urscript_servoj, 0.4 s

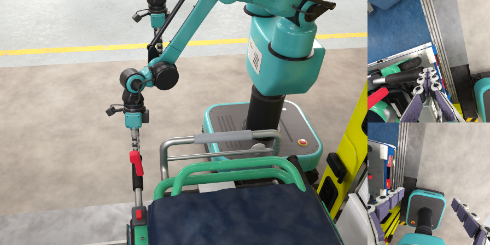R joints -26 37 134 0 90 26, 526 66 766, 0 0 -100, 0 -100 0, 116. L joints 20 68 141 -12 83 -25, 640 452 599, 3 24 -97, -10 -97 -24, 0. Torso joints 23. Camera 609 1317 1472, -11 -75 -65, -99 14 2
servoj([-0.4581, 0.6535, 2.3375, -0.0010, 1.5692, 0.4577]) # right
rq_move(0) # right
servoj([0.3416, 1.1872, 2.4541, -0.2133, 1.4565, -0.4343]) # left
rq_move(255) # left
set_torso([0.023])

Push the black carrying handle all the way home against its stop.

servoj([0.4234, 1.2380, 2.3886, -0.2383, 1.4247, -0.5110]) # left
